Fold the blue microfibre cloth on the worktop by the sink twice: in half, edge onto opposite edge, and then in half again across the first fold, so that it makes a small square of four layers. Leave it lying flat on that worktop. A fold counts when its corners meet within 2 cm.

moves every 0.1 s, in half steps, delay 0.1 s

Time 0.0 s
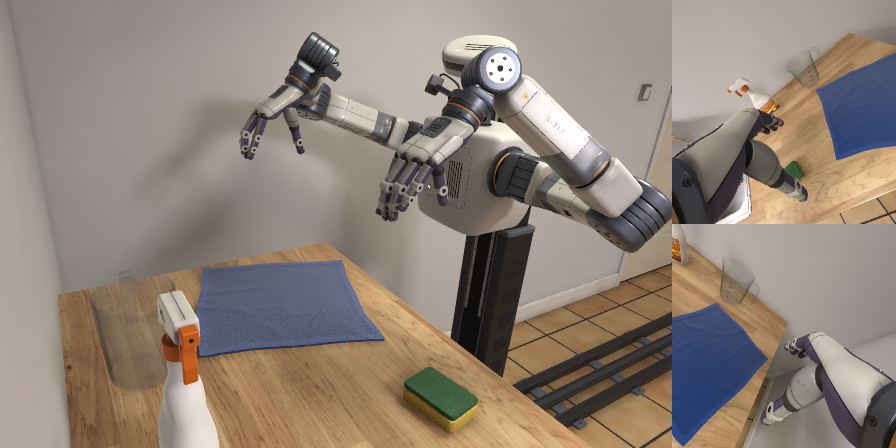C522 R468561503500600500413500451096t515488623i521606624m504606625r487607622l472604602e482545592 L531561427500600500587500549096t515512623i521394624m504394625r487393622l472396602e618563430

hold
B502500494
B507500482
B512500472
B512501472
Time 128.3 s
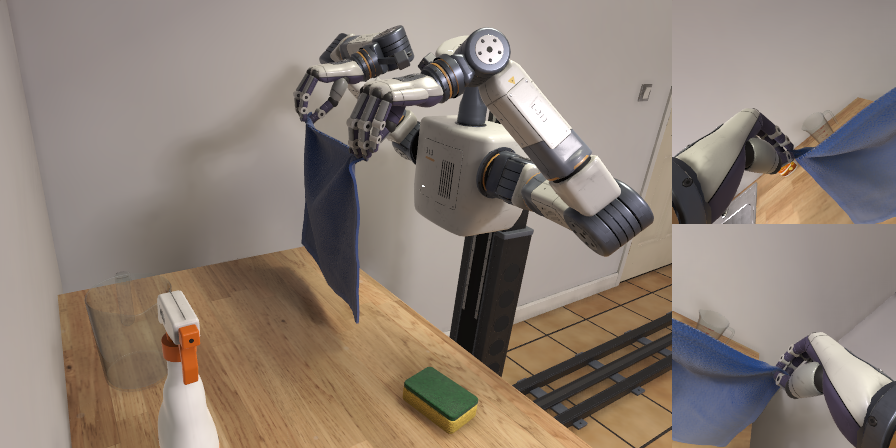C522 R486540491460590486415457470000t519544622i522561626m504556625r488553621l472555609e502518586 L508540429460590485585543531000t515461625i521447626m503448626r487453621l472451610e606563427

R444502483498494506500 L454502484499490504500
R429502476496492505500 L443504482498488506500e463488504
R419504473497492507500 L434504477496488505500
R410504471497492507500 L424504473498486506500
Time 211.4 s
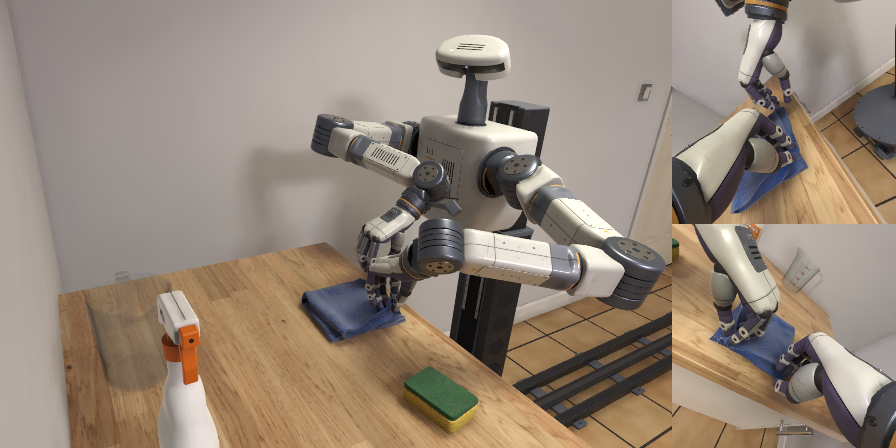C522 R525617478488599494413486453012t515534624i521560625m504560625r487561622l472563609e498562555 L531622453495599510546511412000t515463626i524449626m505449625r487453622l472451610e621588429

L499508502491500495500
L499506502491500495500i496513495
L500506500491502495500t502478492r500499500
L503506493t502485495i498506498m500500499r500494500l499495500
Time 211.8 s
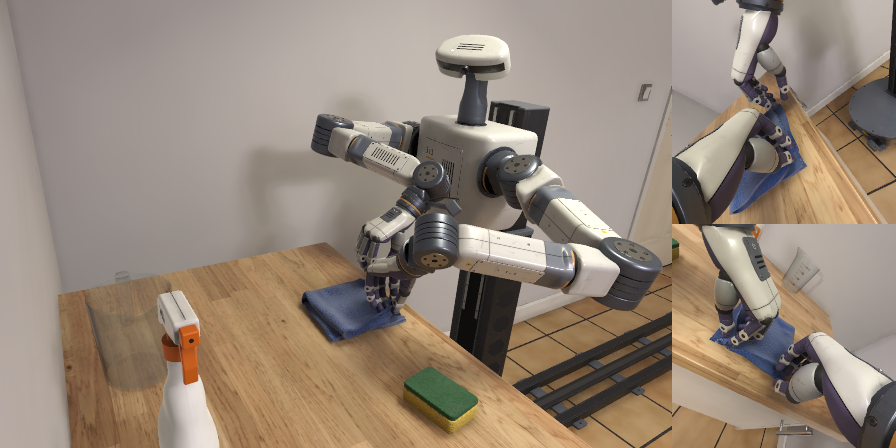C522 R525617478488599494413486453012t515534624i521560625m504560625r487561622l472563609e498562555 L531623453498600504546505411000t514462626i521448626m504449625r487454622l472451610e619589428

L506506487500500500500t502501498i500493500m499490500r499487500l499488501
L507506485503500503500t501511499i500486500m500484500r500480500l500482500
L507504488504500501500t501514499i499484499m500485500r500483500
L505504491504500501500t500515500i500485498m500487501r502487499l501493499
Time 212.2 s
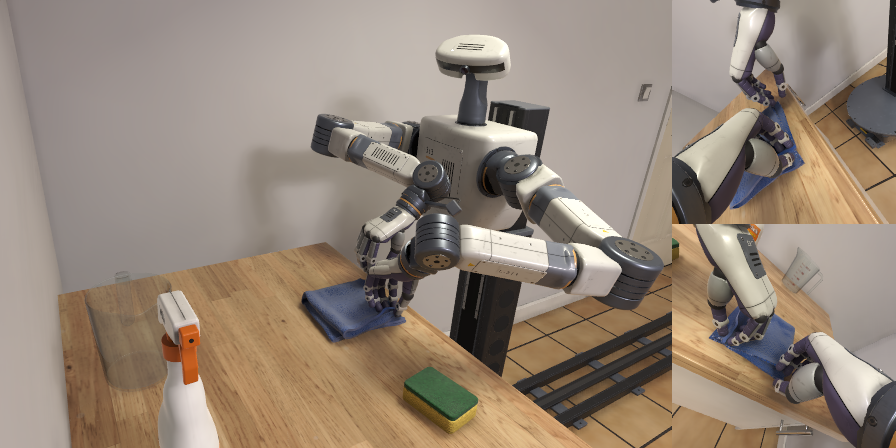C522 R525617478488599494413486453012t515534624i521560625m504560625r487561622l472563609e498562555 L532623451497600505545506411018t515470624i521437626m504436624r487436622l472434610e621588428

L502504494t500506500i500489498m500491501r501491499l501495499
L502502494t500501500
L502502494r500497500
L503502493r500502501
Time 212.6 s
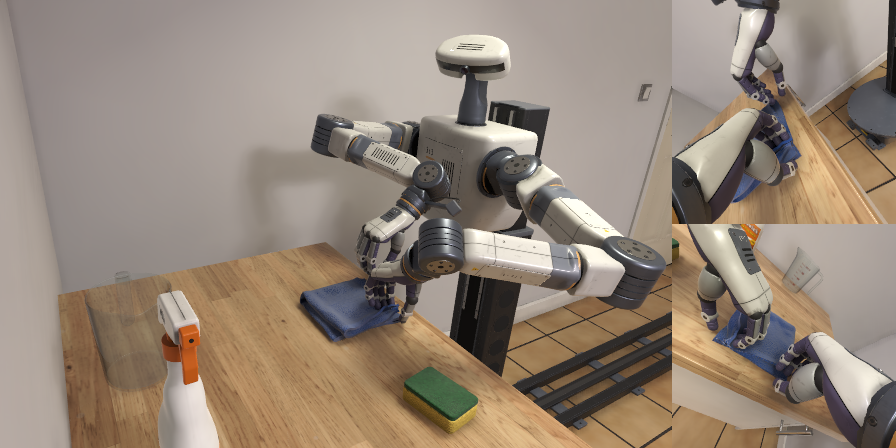C522 R525617478488599494413486453012t515534624i521560625m504560625r487561622l472563609e498562555 L532623450497600506545507411033t515475624i521427624m504428625r488427621l473430609e621588429

L503502493i500501501m500500501r500504501
L502502494i500502501m500501500
Li500503501m500502500
Li500504501m500503500r499501500
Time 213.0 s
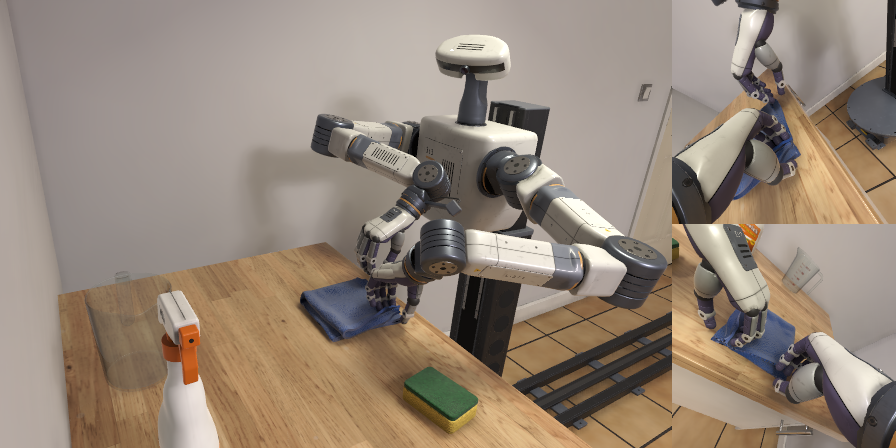C522 R525617478488599494413486453012t515534624i521560625m504560625r487561622l472563609e498562555 L533623449497600506545507411032t515475624i521428625m504428625r488431622l473429609e622588429

Li500504501m500503500r499501500
Li500504500m500503500
hold
Li499503500m500502500
Lm500502500
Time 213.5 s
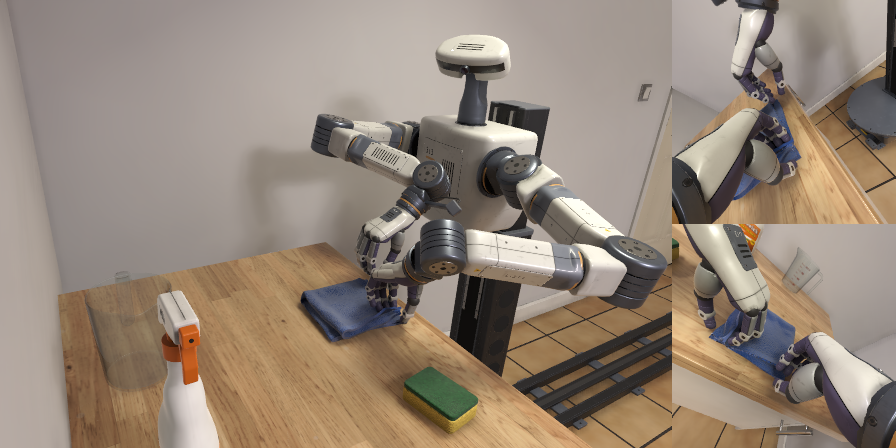C522 R525617478488599494413486453012t515534624i521560625m504560625r487561622l472563609e498562555 L533623449497600506545507411028t515475624i521432626m504432625r487432622l473429609e622588429

L500500500t500499500i500501500m500501500r500505500l500505500
L500496500496500499500t500493499i500504499m500502500r500506500l500506500
L499492502493500497500t500496500i500505500m500505500
L497486503491500495500t500496500i500505500
L495484506493500497500t500498501i500505500m500505500r500502500l500502500
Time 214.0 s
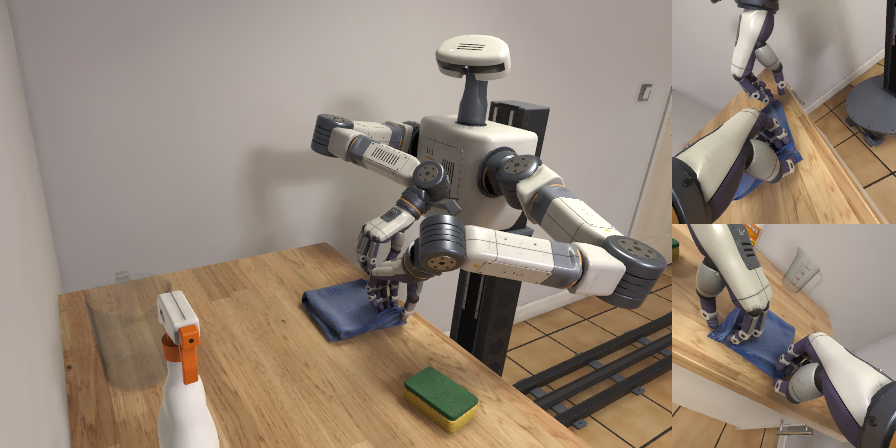C522 R525617478488599494413486453012t515534624i521560625m504560625r487561622l472563609e498562555 L533622449499600503545503411020t515471624i521436626m504436625r487437622l472435609e621588428

L491484508t500497500m500504500
L487488507500500500500t500499500m500501500r500505500l500505500
L483492502504500501500t501492498i500505499m500502499r500506500l500506500
L486498499507500503500t500498500i500501500m500501500
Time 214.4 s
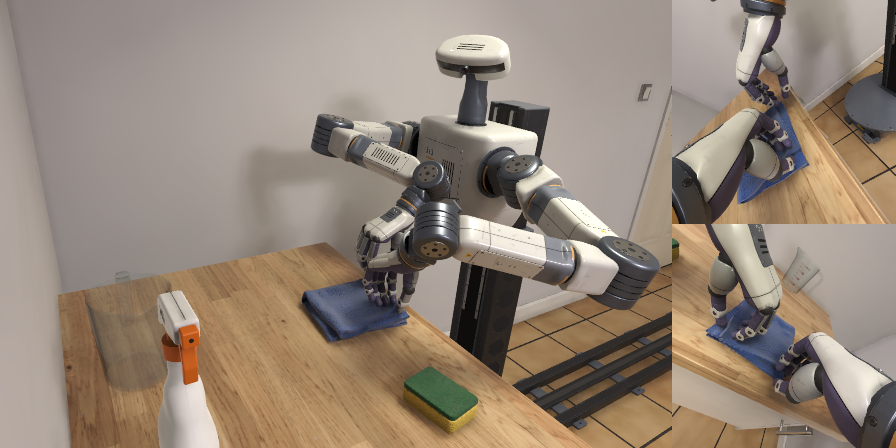C522 R525617478488599494413486453012t515534624i521560625m504560625r487561622l472563609e498562555 L531619450499600502545502411013t515467624i521441625m504439625r487442622l472440609e618588428

L487500497509500505500t500493498i500503499m500502499
L491502498507500503500t499502501i500498501m500500501r500496500l500496500
L494508498507500503500t500499500i500501500r500501500l500501500
L498514499507500503500t500496499i500503499m500501500
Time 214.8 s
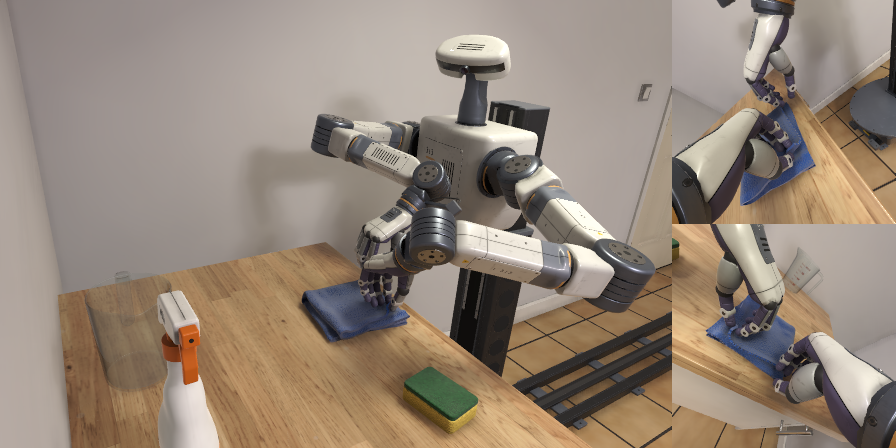C522 R525617478488599494413486453012t515534624i521560625m504560625r487561622l472563609e498562555 L528620450497600507545508411009t515465624i521441625m504440625r487442622l472440609e617590428

L501516496507498503500t500502501i500498500m500500499r500497500l500499500
L503516497507500503500m500499500l500495500
L503516497507500503500m500499500
L500514500506500505500
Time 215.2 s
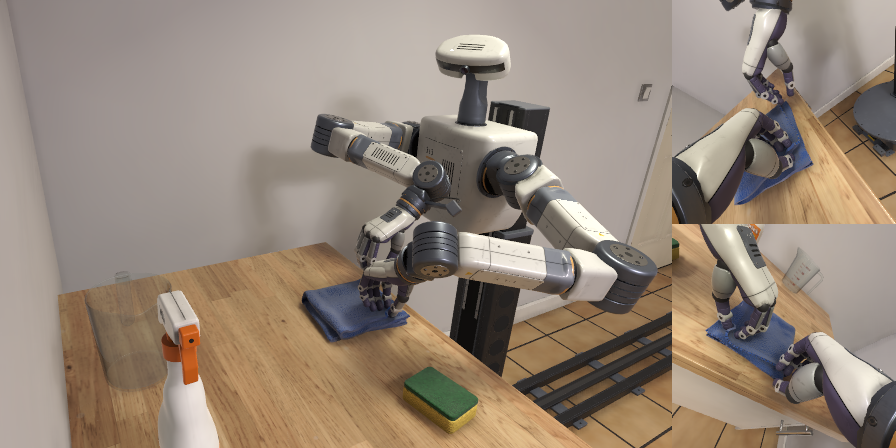C522 R525617478488599494413486453012t515534624i521560625m504560625r487561622l472563609e498562555 L529623450494599512545514412010t515465624i521440625m504440625r487440622l472438609e618590428

hold
Lt500502500m500500501
L498504499
hold
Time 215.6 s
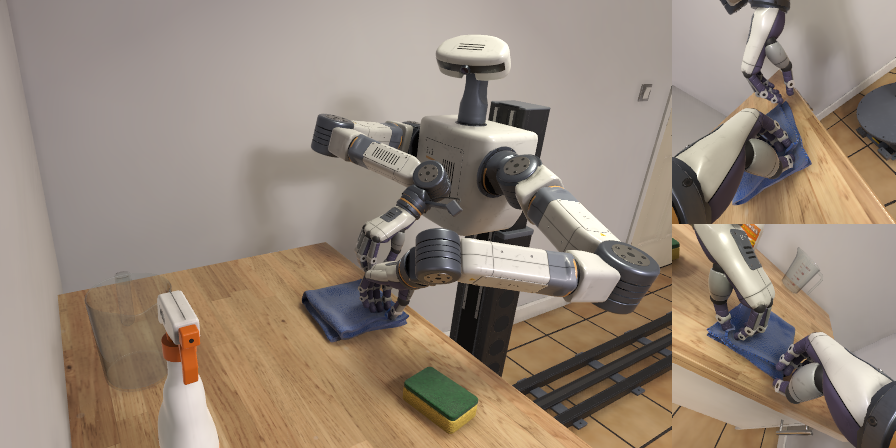C522 R525617478488599494413486453012t515534624i521560625m504560625r487561622l472563609e498562555 L529623449492599514545516412010t515466624i521441625m504440625r487439622l472437609e619590429

R500502500 Lt500503500
R500506500 L499504502497500497500
R500510500 L499504502494500495500t499503501i501498501m500499500
R498512499 L500502503489500494500
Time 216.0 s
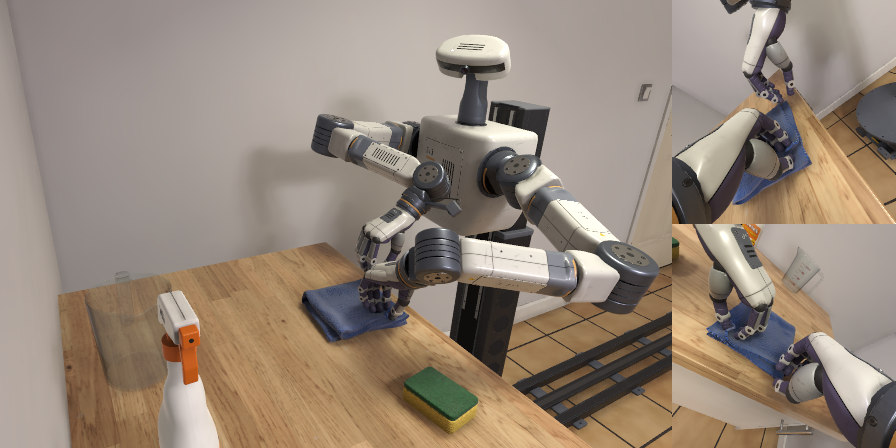C522 R525618478488599494413486453012t515534624i521560625m504560625r487561622l472563609e498563555 L529623450494599512545514412011t515466624i521440625m504440625r487439622l472437609e619591429

R498514499 L500502503489500494500
R500514497e498516499 L500500503489500494500t499503501
R501516498e498522499 L500500503488500493500
R500514500e496528499 L500500503488500493500i500498500e490492497
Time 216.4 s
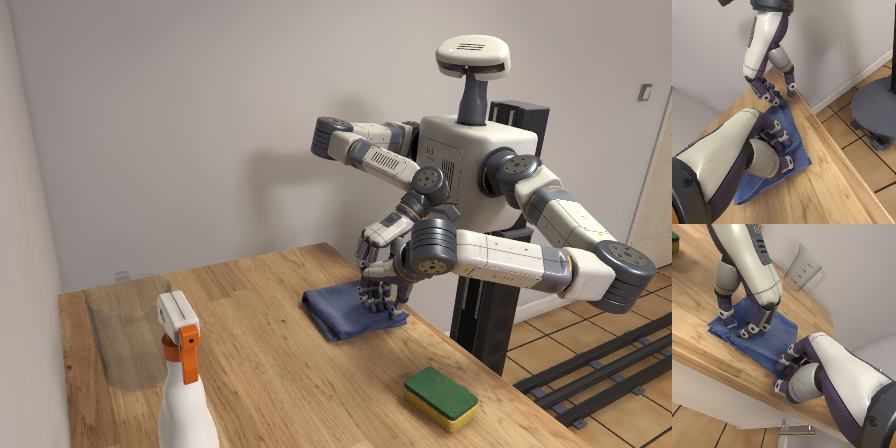C522 R525621478488599494413486453012t515534624i521560625m504560625r487561622l472563609e498565555 L529623450497600505546506411012t515467625i521440626m504439625r487439622l472437609e617590428

R500514500e494530501 L500502503488500493500
R498514499 L500500503488500493500t500502500e491492498
R501516498 L500500503487502494500
R500516500 L502500501489502494500
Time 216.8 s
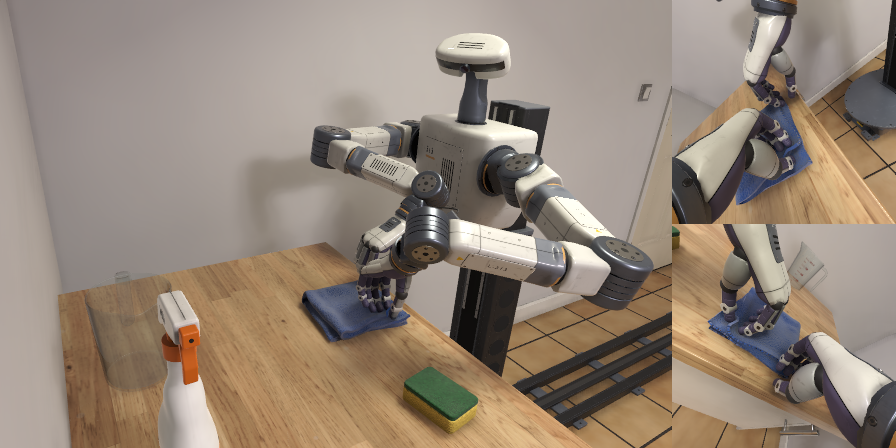C522 R525624478488599494413486453012t515534624i521560625m504560625r487561622l472563609e497571554 L529623450502600497546496411014t514468625i521439625m504439625r487439622l472437609e615589428

R498510499 L500500500491500495500
R500508500 Lt500499500
R500506500 L500502500497500497500i499500500
Ri499500500 Lt501498500m501501500
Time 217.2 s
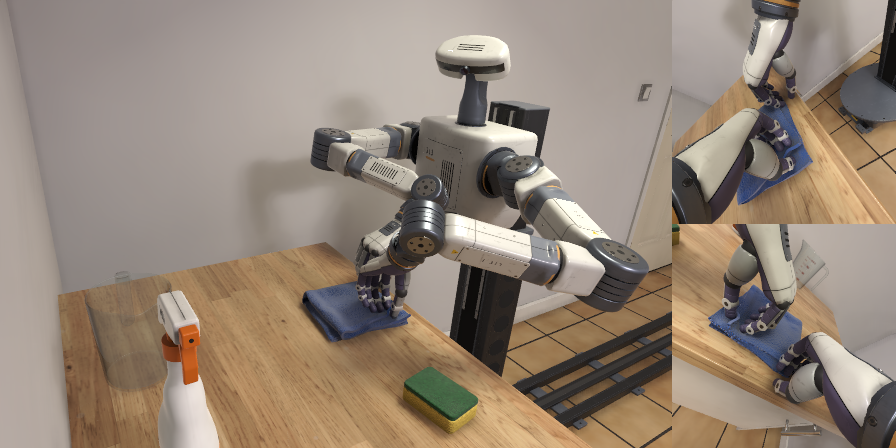C522 R525625478488599494413486453012t515534624i521561625m504560625r487561622l472563609e497571554 L529622450504600492545491411014t515468625i521439625m504439625r487439622l472437609e614589428

L500502500
Rm500501501
Ri500499500 L500500500497500500500
L500498500493500497500i501501501m499500500
Rm500501501 L500498500491500495500t500494500i501505500m499505500r500505500l500505500
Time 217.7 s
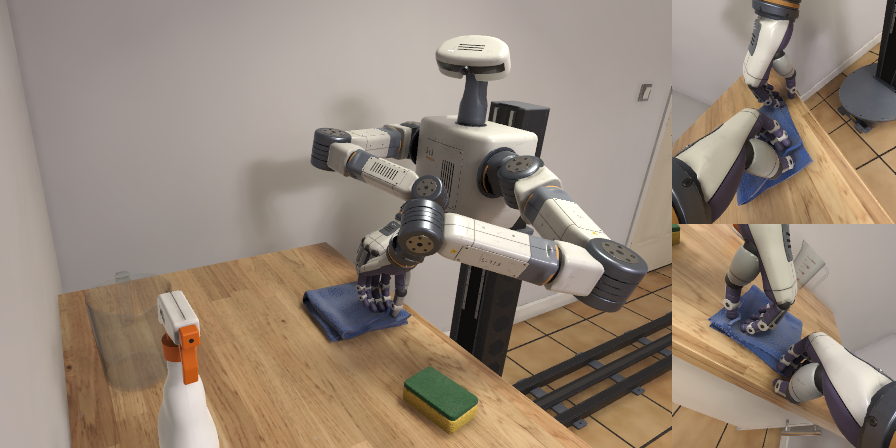C522 R525625478488599494413486453012t515534624i521560625m504560625r487561622l472563609e497571554 L529622450504600491545491411013t515467625i520439625m505440625r487439622l472437609e613589428

L497500503i500506500
L496502505t500494500i500507500m500505500r501505500
R500504500500500500500m500502501 L496502505t500494500i500507500m500506500r501506500l501505500
L496500505t500495500i500508499m500506500r500505500
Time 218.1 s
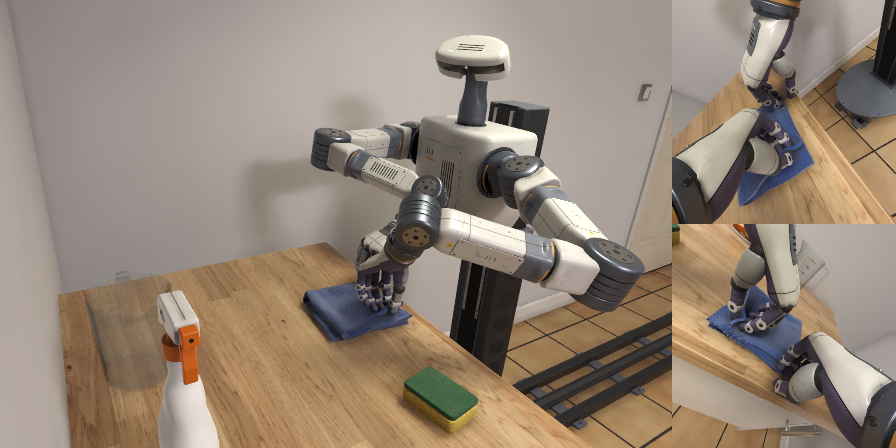C522 R525625478488599494413486453011t515534624i521560625m504560625r487561622l472563609e497571554 L529622451506599488545487412002t515462625i521444626m504445626r488444622l472442609e612589428

Lt500492500i500508498m500506500r500505500l500505500
Rm499502502 L499502502t500496499m500507499r500506500l500505500
Lt501488496i499508497m501504498l500505500
Lt502479493i498512495m501507496
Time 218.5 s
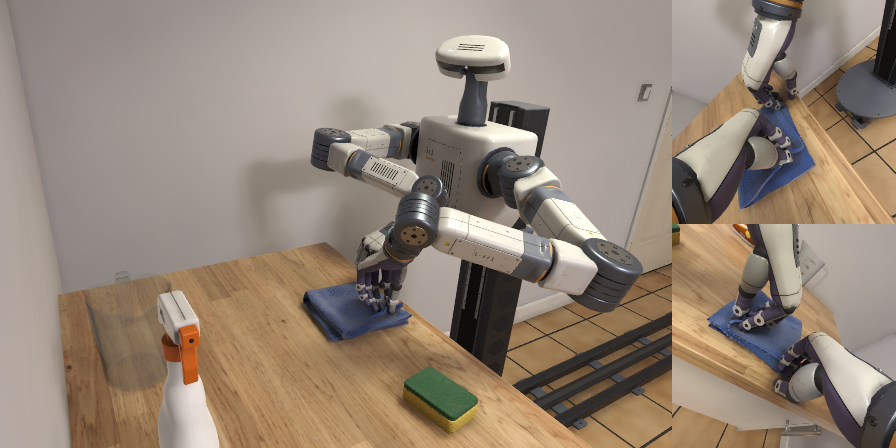C522 R525625478487599493413486453012t515534624i521560625m504560626r487561622l472563609e497571554 L528622451506599488545487412000t514462627i522448626m503449627r488451622l472448609e611589428

R498504499m500502501 Lt502473491i498514494m501508496
Ri501500500 Ll500501500
Rm500502500
hold
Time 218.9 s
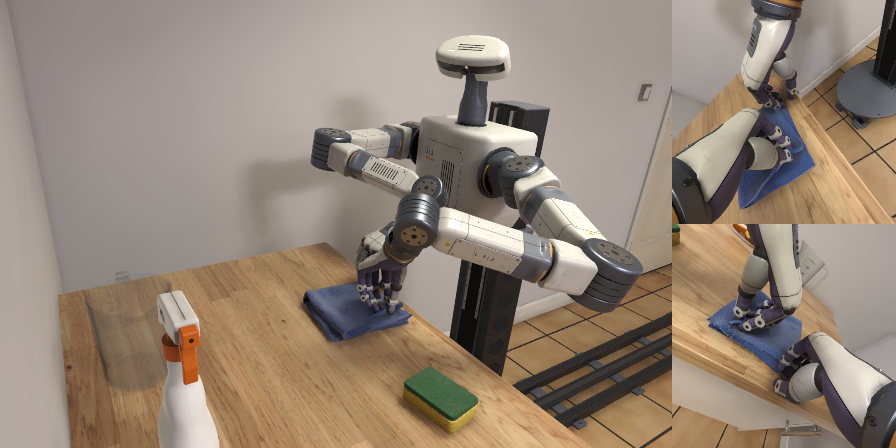C522 R525625478487599493413486453011t515534624i521560625m504560625r487561622l472563609e497571554 L528622451506599488545487412000t514460626i522448626m504448627r488453622l472451609e611589428

L498500499502500501500
Rm500502501 L500500497506500502500
Ri500501500 L500498497511500506500
L501498496515500507500
L501498496517500508500
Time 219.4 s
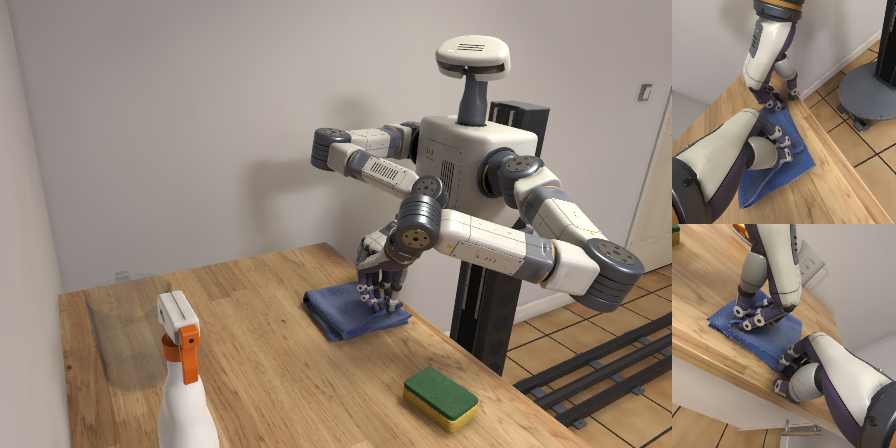C522 R525625478487599493413486453012t515534624i521560625m504560625r487561622l472563609e497571554 L528621451504600493545492411000t515460626i522448626m504448627r488453622l472451609e613589428

L501500496517500508500
Ri499501500 L501500496515500507500
L501498496515500507500
L501500493515500507500
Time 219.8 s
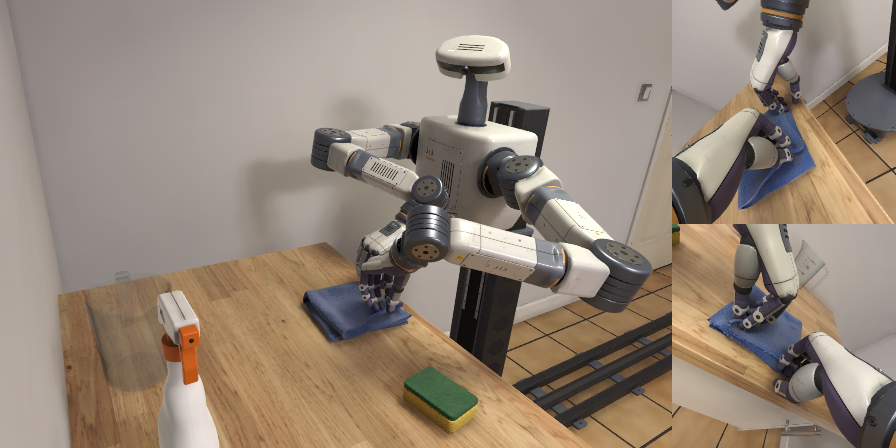C522 R525625478487599493413486453012t515534624i521560625m504560625r487561622l472563609e497571554 L529621451499600503545503411000t514460626i522448626m504448627r488453622l472451609e616590428

L502500491517500508500
Rm501502501 L505500491517500508500
Ri500500501 L506500489515500507500
L505500491515500507500
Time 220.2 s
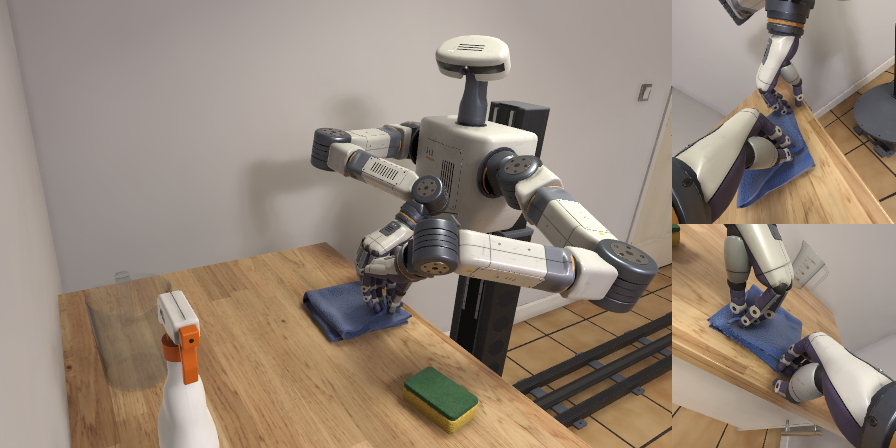C522 R525625478487599493413486453012t515534624i520561625m504561626r487561622l472563609e497571554 L529621450493599515545517412000t514460626i522448626m504448627r488453622l472451609e619590428

L503500490512500507500
Ri501500500m500501500 L502500491509500505500
hold
Rm499501500
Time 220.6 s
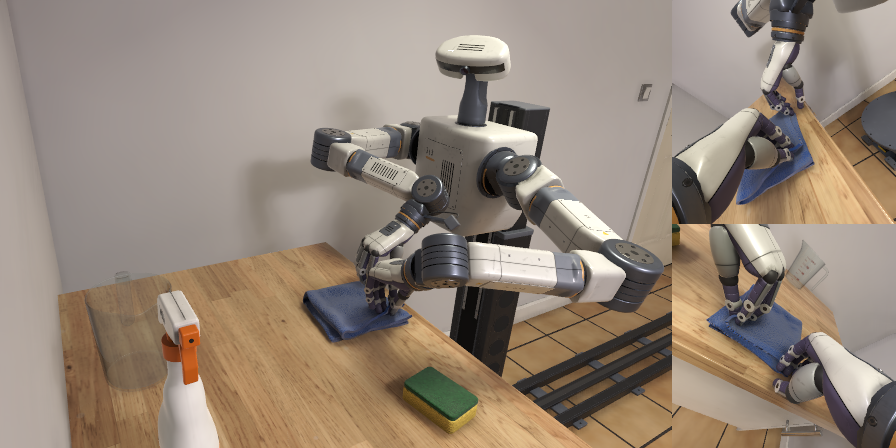C522 R525625478487599493413486453012t515534624i521560626m505561625r487561622l472563609e497571554 L530621449489597521544524413000t514460626i522448626m504448627r488453622l472451609e621590429

hold
L501502498
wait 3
L501500496505500504500
Ri500501499 L502500491511500506500
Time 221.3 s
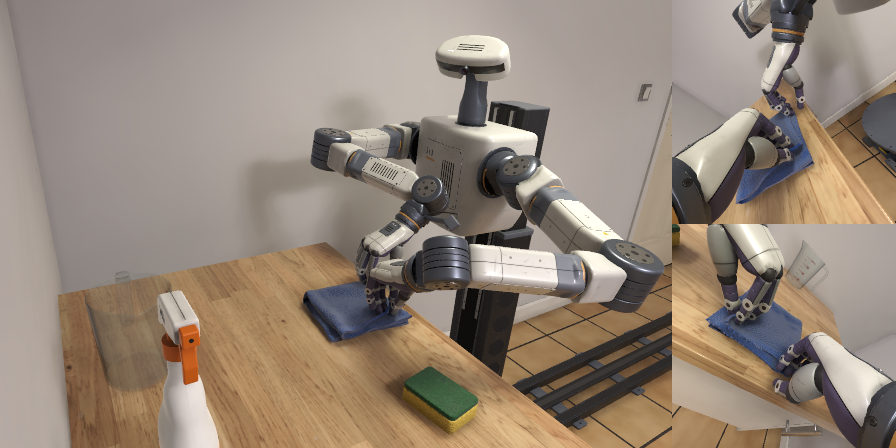C522 R525625478487599493413486453012t515534624i521560626m504561625r487561622l472563609e497571554 L530621449489597521544524413000t514460626i522448626m504448627r488453622l472451609e621590429

L504502488515500507500
Ri499501500m500500501 L504502488517500508500
L504502488517500508500
L504502488518500509500
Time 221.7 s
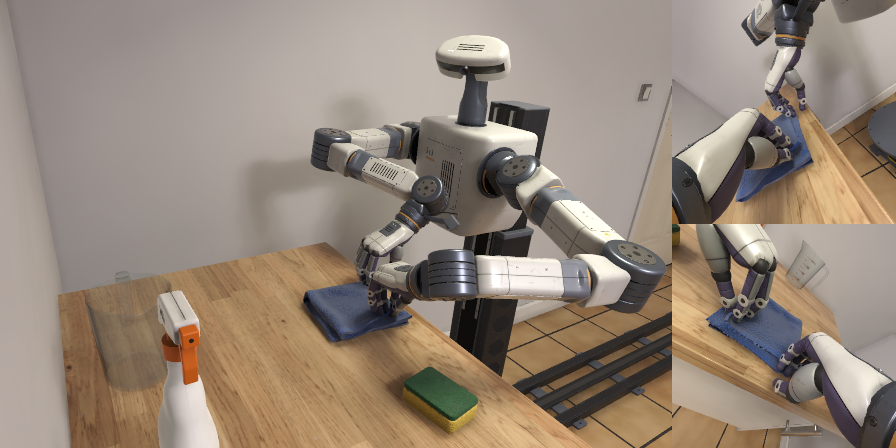C522 R525625478488599493413486453012t515534624i521561625m504561625r487561622l472563609e497571554 L530621447484594531542535416000t514460626i522448626m504448627r488453622l472451609e623590429

L504502488517500508500
L504502488513500506500
Ri500499500
hold
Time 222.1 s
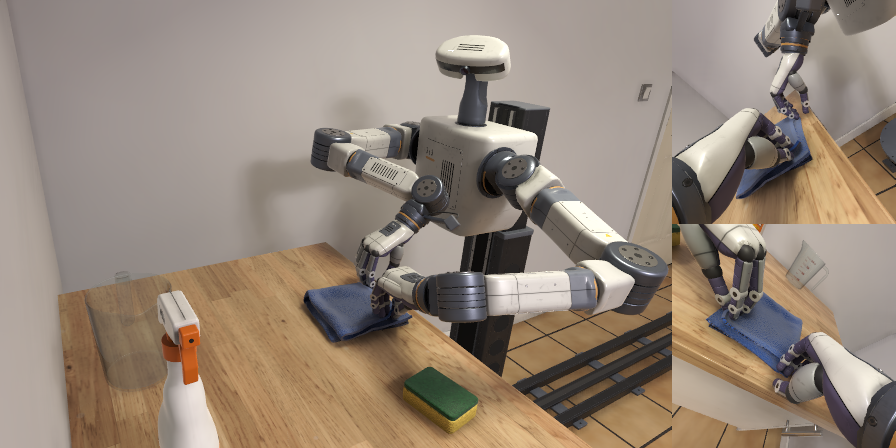C522 R525625478487599493413486453012t515534624i520561625m504560626r487561622l472563609e497571554 L531621445480589540540545420000t514460626i522448626m504448627r488453622l472451609e624591429

hold
Ri501500500 L500502500496500499500
L501504498491500495500
Rm500501500 L503506497489500494500
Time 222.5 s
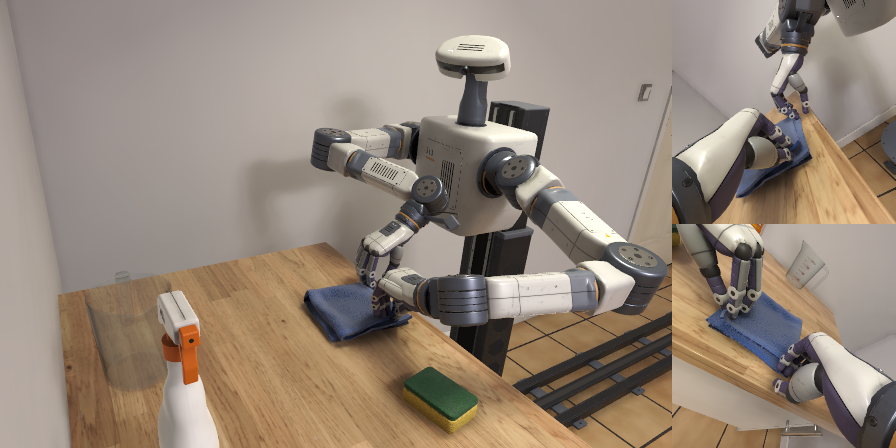C522 R525625478487599493413486453012t515534624i521560625m504560626r487561622l472563609e497571554 L531621445480590538541543419000t514460626i522448626m504448627r488453622l472451609e624591429

L503506497489500494500
hold
hold
hold
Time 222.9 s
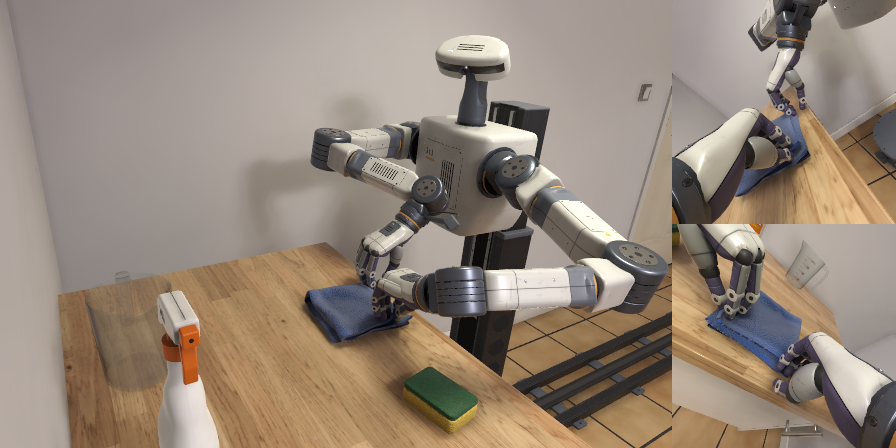C522 R525625478487599493413486453012t515534624i521560625m504560625r487561622l472563609e497571554 L531622445483593534542538418000t514460626i522448626m504448627r488453622l472451609e624591429

hold
Ri499500500 L501502498491500495500t502477492i498514495r500499500
L501504498482500491500t502486495i499508497m501504497r499495500l500496501
L500502500476500488500t501499498i499498499m500496498r500490500l500490501
L500502500476500488500t500507498i499492499m500492498r500485501l499488501
L501502498476500488500t500508498i499491499m500492498r500492500l500492500
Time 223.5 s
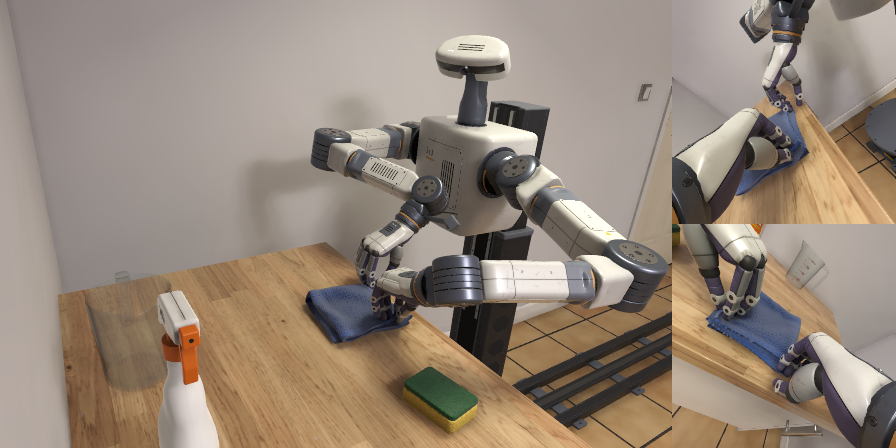C522 R525625478488599493413486453012t515534624i521560625m504561625r487561622l472563609e497571554 L532622444489597521544524413001t515460625i522444626m504444626r487444622l472443610e623590429

L500502500478500490500t501509499i499493499m500494499r500495500l501495499
L500500500479500488500t500504500m500496500l501497499
L500500500482500491500e487492497
L498500499488500493500t500496500i500501500m500499500r500504500l500503500
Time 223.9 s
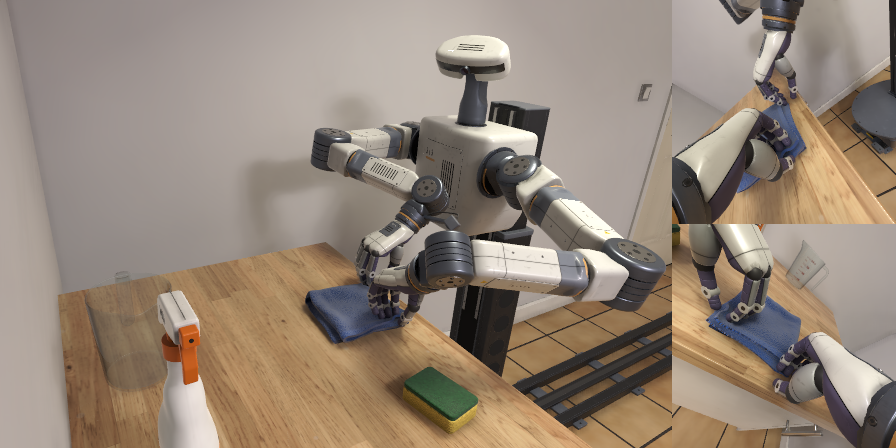C522 R525625478487599493413486453012t515534624i521560625m504561625r487561622l472563609e497571554 L532623444496600508545509411015t515468624i521437625m504438625r487439622l473438609e620589428

Lt501490498i500505499m500502500
Ri501500501 L500502500t502484495i500509498m501505499
Lt502486495
Lt501492497l500501500
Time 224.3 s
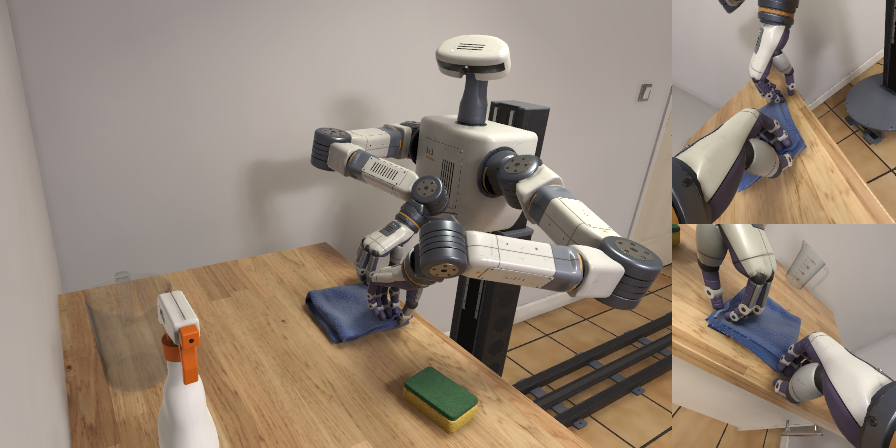C522 R525625478488599493413486453012t515534624i521560626m504561625r487561622l472563609e497571554 L532622444498600505545505411002t516457621i521441624m504440625r487443622l473441609e620588428

Lt500497499i500504499
L503502497t500499500i500503499r500501500
L507500495t500501500l500501500
Ri499500499 L512498494t500502501i500501500m499500500
Rm500500501 L515498494t499504501
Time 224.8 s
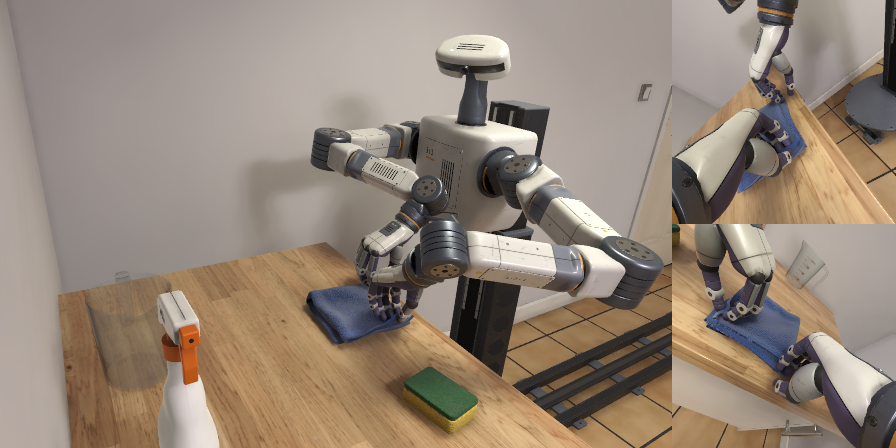C522 R525625478488599493413486453012t515534624i522560626m504561625r487561622l472563609e497571554 L533622443498600505545505411002t516458622i521441625m505441624r487444622l473442609e621588428

L516500493
L516502493t500503501i500501500m500499501
L515506494t500503501i500501500
Ri500501500 L514510496
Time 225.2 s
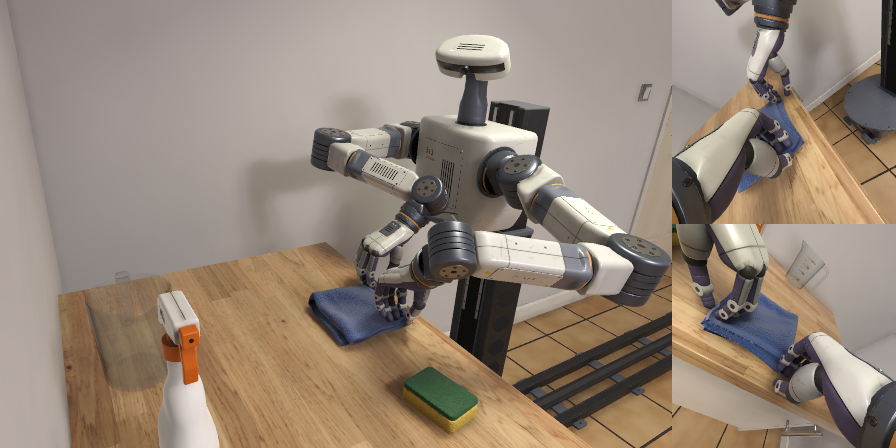C522 R525625478488599493413486453012t515534624i521560625m504560626r487561622l472563609e497571554 L536622442498600505546505411007t515462623i521440625m504440625r487444622l473442609e624586429

L510512498r500501499
L506510499500500500500t500504501i499500500r500495499l500495500
Lr500494499
Rm500500499 Li500501500r500493500
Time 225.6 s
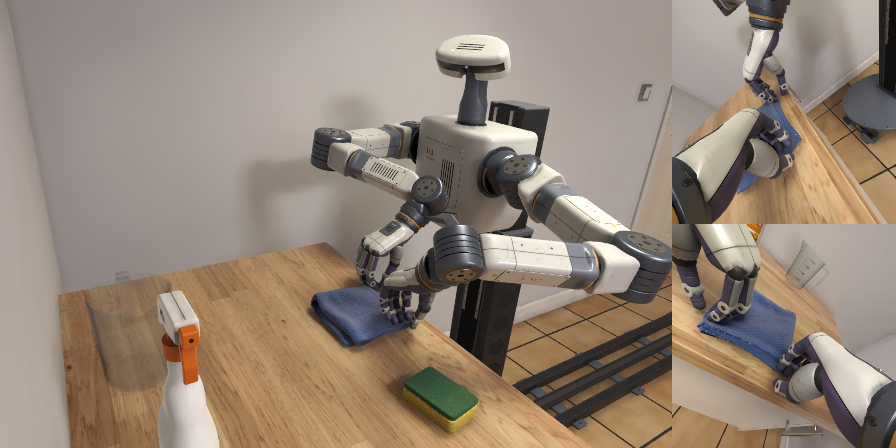C522 R525625478488599493413486453012t515534624i521560625m504560626r487561622l472563609e497571554 L538623442497600505546505411011t515465624i521439626m504440625r487442621l473440609e626586429

L500506497
hold
R498496499i501500501
R498486499 Lr500499501
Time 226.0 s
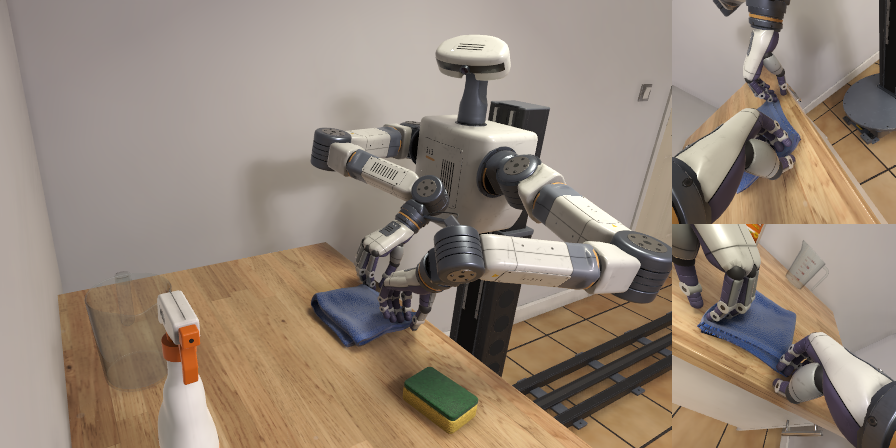C522 R525625478488599493413486453012t515534624i521561625m504560625r487561622l472563609e497571554 L538623442497600505546505411013t515467624i521439626m504439625r487437621l473438609e626586429

R494474498 Lm501501500r500500501
R488466496 Li500501499
R484466495
R481474492i499500499 Lr500501500
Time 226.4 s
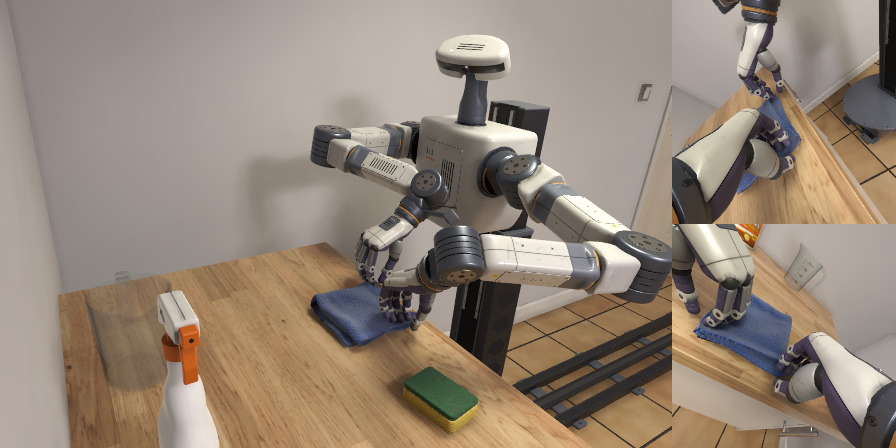C522 R524620478488599493413486453012t515534624i522560626m504560625r487561622l472563609e497568555 L538623442497600505546505411012t515467624i521440625m504440625r488438622l473438609e626586429

R485486493 Li500501500
hold
R498500499
Lm499500500
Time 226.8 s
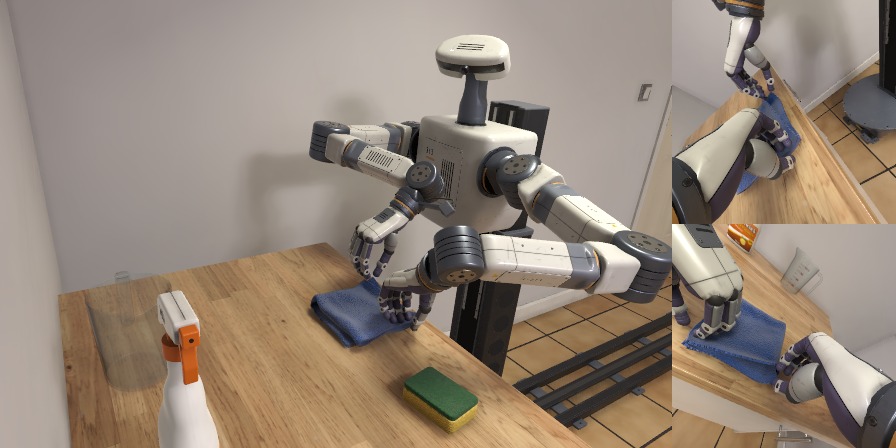C522 R522617477488599494413486453012t515534624i521560625m504560625r487561622l472563609e496566556 L538623442497600505546505411012t515467624i521440625m505440625r488439622l473438609e626586429

Lr500501500
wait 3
R500502497 Lm500499501
hold
hold
Li500500501
hold
R500498497t500498500i500502500m500502500r500502500l500502500
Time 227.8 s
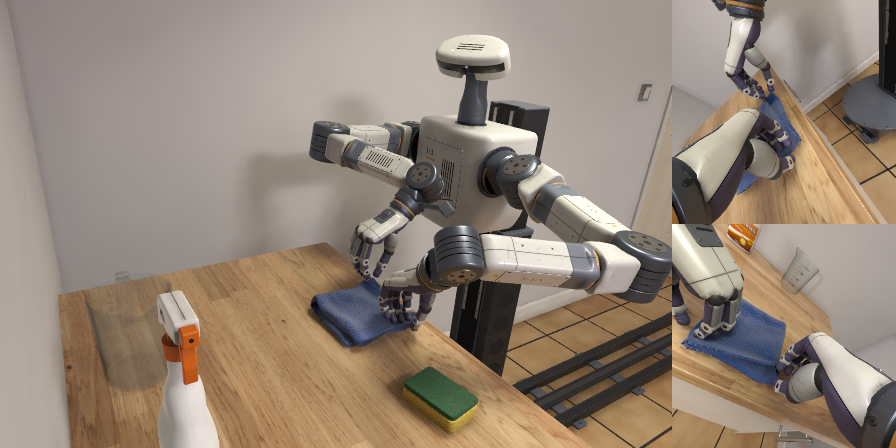C522 R522618477488599493413486453012t515534624i521560625m504560625r487561622l472563609e496567556 L538623442497600505545505411012t515467624i521440626m504440625r488439622l473438609e626586429

R498494496502496494500
R497488495505492491500t500496500i500504500m500504500r500504500l500504500 Li500499500
R493484492506492489500 Lm501499501
R493484489506492489500t500495500i500505500m500505500r500505500l500504500
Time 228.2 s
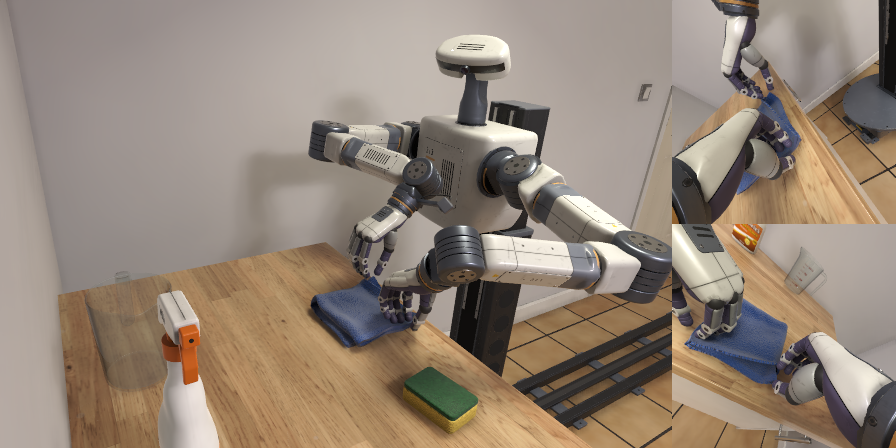C522 R521616476492600496414491450019t515530624i521564625m504564625r487565622l472567609e496566557 L538623442498600505546505411012t515467624i521440626m504440625r488439622l473438609e626586429

R491486485507490488500r500503500 Li500499500
R488490480507490488500t500496500i500503500m500503500r500503500l500503500 Li500499499
R483494471506492489500
R479500465 Lm500499500
